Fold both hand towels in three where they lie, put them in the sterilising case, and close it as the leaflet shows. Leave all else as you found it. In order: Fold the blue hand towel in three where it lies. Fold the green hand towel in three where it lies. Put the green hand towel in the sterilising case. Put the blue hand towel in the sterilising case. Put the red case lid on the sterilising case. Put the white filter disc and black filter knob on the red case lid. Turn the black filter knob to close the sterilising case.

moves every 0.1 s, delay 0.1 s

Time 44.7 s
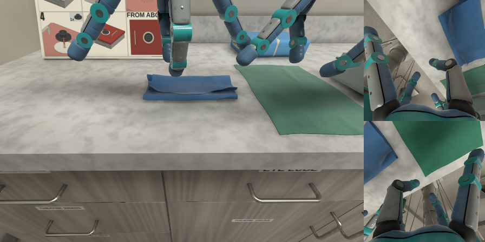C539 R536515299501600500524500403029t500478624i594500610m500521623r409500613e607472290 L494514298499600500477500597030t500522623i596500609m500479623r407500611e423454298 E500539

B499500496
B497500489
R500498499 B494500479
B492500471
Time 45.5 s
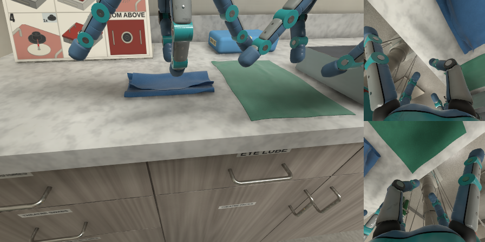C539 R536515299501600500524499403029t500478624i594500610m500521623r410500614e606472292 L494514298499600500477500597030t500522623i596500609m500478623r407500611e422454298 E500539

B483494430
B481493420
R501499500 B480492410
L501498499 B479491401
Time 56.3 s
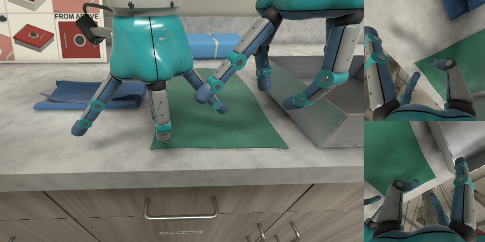C539 R526522294506600500528498404029t500478624i575500623m500521623r404500609e595472295 L489535293500600500474500597030t500522623i596500609m500478623r407500611e420465299 E500539

Ri500500499
Ri499500500
Ri494500502
Ri492500503
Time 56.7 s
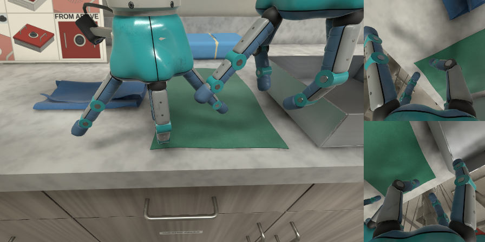C539 R526523294506600500528498404029t500478624i573500623m500521623r404500608e595472295 L489535293500600500474500597030t500522623i596500609m500478623r407500611e420465299 E500539

Ri492500502
Ri495500501
Ri496500501
Ri495500501
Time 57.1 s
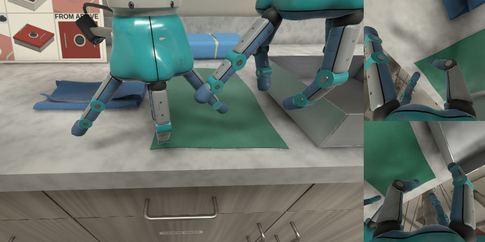C539 R526523294506600500528498404029t500478624i565500625m500521623r404500608e595472295 L489535293500600500474500597030t500522623i596500609m500478623r407500611e420465299 E500539

hold
Ri496500500
Ri497500500
Ri497500500
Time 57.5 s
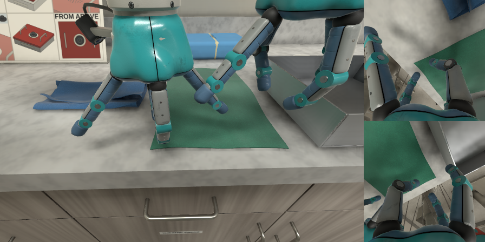C539 R526523294506600500528498404029t500478624i560500626m500521623r404500608e595472295 L489535293500600500474500597030t500522623i596500609m500478623r407500611e420465299 E500539

Ri496500500
R500500499
R500510499i496500500 L499500501500499500500
R500520499500500499500i497500499 L498502502
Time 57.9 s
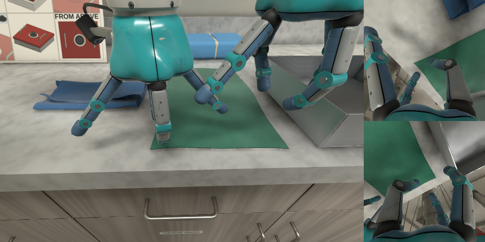C539 R526526294507600500528498404029t500478624i556500626m500521623r404500608e595474295 L489535293500600500473500596030t500522623i596500609m500478623r407500611e419465299 E500539

R501524499i497500499 L498503502
R501524499i497500499 L499503502
R501520499i496500499 L500503501
R500516499i495500499 L500503499
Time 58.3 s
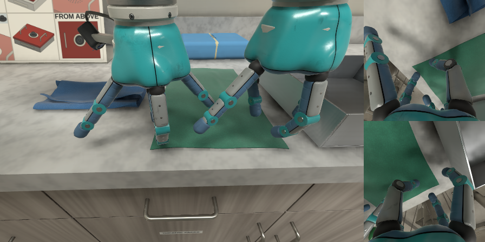C539 R526535294507600500528498404029t500478624i552500625m500521623r404500608e595480294 L489537294500600500473500596030t500522623i596500609m500478623r407500611e419467299 E500539

R499511499i495500499 L500504498
R500507499i495500499 L500505499
R500503499i496500499
L500500499
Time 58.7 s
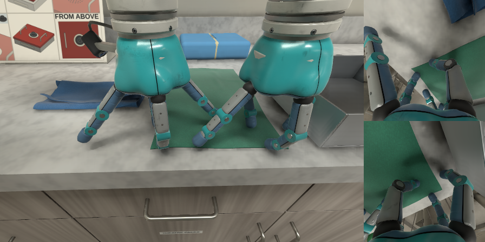C539 R526539294507600500528498404029t500479623i546500624m500521623r404500608e595482294 L489539294500600500473500596029t500521623i596500609m500479623r407500611e419468299 E500539

hold
hold
Rt500508501m500494501
hold
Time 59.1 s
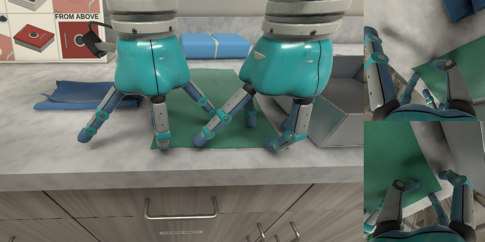C539 R526539294507600501528499404023t500482624i545500623m500519624r404500608e595482294 L489539294500600500473500596029t500521623i596500609m500479623r407500611e419468299 E500539

Rt500509500
Rt500512497m500493499 Lt500501500
Rt500511497m500492499
Rm500492498
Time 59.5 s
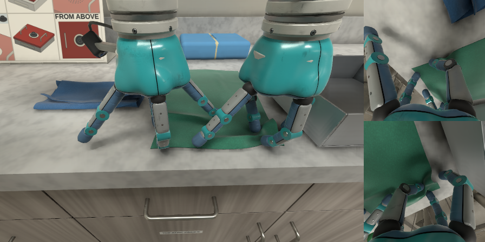C539 R526539294507600500528498404004t500494622i545500623m500511622r404500608e595482294 L489539294500600500473500596029t500521623i596500609m500479623r407500611e419468299 E500539

Rm500492498 Lm500499501
Rm500493498
hold
hold
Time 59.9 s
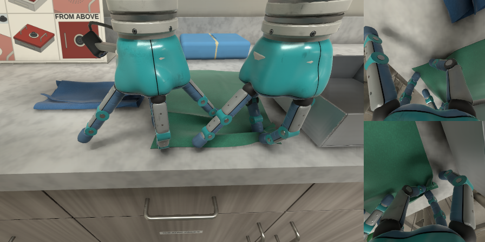C539 R526539294507600500528498404000t500495622i545500623m500508623r404500608e595482294 L489539294500600500473500596029t500522623i596500609m500479623r407500611e419468299 E500539

Rm500494497 Lm500498501
hold
Lt500497501m500503501
Lt500496500m500504500
